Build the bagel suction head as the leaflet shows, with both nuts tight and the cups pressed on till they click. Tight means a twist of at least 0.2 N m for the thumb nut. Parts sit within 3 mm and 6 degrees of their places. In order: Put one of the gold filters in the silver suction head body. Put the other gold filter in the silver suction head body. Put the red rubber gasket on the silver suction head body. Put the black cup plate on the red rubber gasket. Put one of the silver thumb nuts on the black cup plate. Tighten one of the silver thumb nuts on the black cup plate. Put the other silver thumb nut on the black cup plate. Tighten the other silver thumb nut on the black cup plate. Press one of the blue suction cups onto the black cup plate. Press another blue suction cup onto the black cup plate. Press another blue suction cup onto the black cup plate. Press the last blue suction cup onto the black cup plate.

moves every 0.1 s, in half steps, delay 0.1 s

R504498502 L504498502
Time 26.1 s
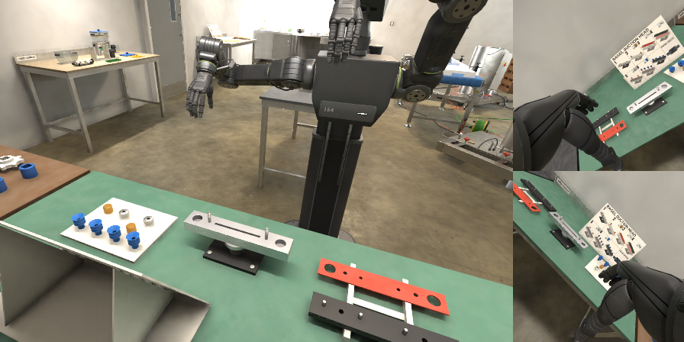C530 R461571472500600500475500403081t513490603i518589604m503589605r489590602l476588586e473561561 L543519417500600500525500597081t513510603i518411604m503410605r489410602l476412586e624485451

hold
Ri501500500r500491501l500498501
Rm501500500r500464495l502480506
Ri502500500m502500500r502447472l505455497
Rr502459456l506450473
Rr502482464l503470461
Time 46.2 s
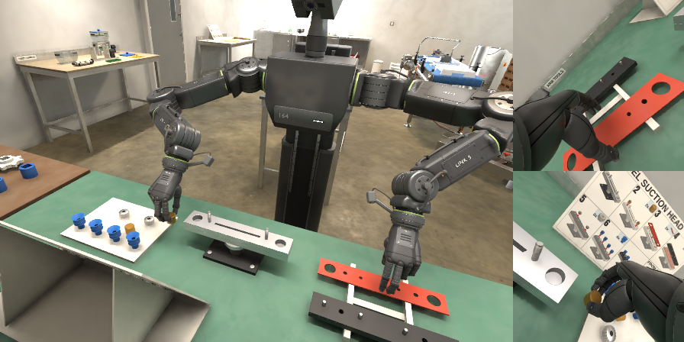C530 R451612391500600499463499407017t513525604i520553605m506554605r491534548l482534543e425570482 L576621354499600500536500593066t513500604i520421605m505421605r492466556l482467550e647546408

R586408467503492499500e511432424
R599424462502490501500e522426414
R606436461500490500500e532422411
R613450459500488500500e541420411
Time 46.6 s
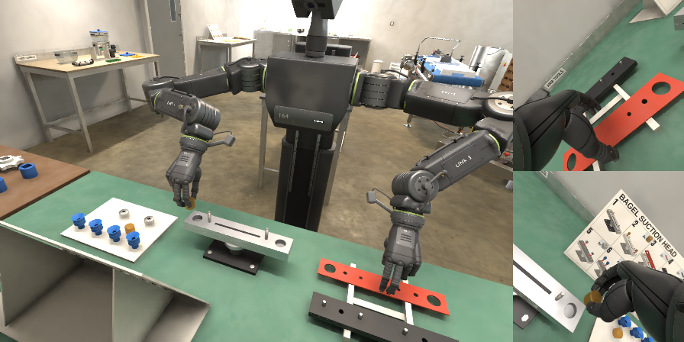C530 R467597385500600500468500405016t513525604i519553605m505554605r492535547l482535543e427559470 L576621354499600500536500593066t513500604i520421605m505421605r492466556l482467550e647546408

R618462459500488500500e554420410
R619474462500488500500e563422414
R622486465498490499500e572424418
R623504468498490499500e584432421
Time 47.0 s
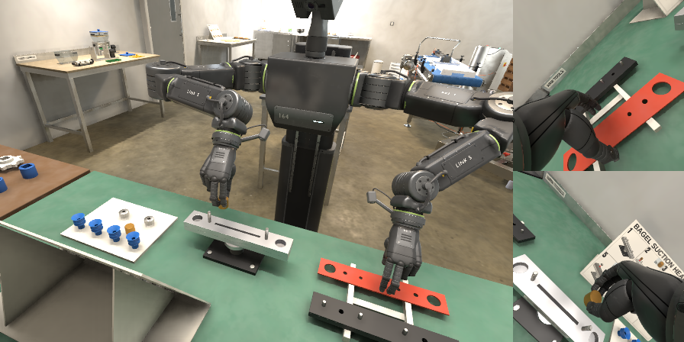C530 R488591377499600500475500403016t513525604i519553605m505554605r492535547l482535543e436545454 L576621354499600500536500593066t513500604i520421605m505421605r492466556l482467550e647546408

R620518469500490500500e589452425
R613536470500492500500e588488431
R603548473499494497500e581518439
R577560479499496497500e563536455
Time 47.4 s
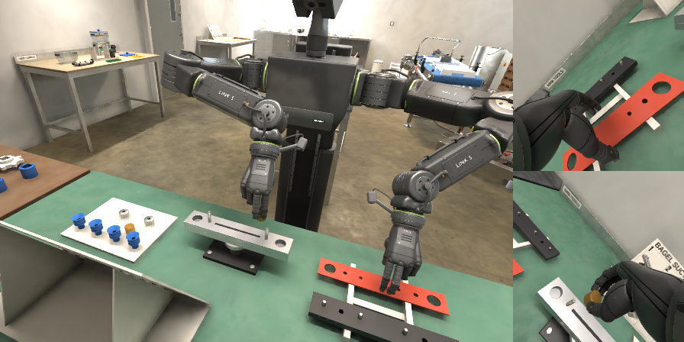C530 R509595371499600501480501402016t513525604i519553605m505554605r492535547l482535543e452535440 L576621354499600500536500593066t513500604i520421605m505421605r492466556l482467550e647546408

R550560485
R525552493t500516495i499491497m500491496r500501500
R512536498
R504520502
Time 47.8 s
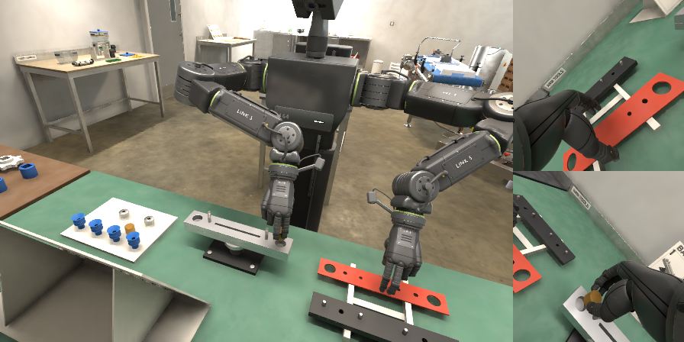C530 R518605368500600501481501402016t513525604i520553605m505554605r492536547l482535543e461541433 L576621354499600500536500593066t513500604i520421605m505421605r492466556l482467550e647546408

hold
hold
hold
R498498504
R499500506
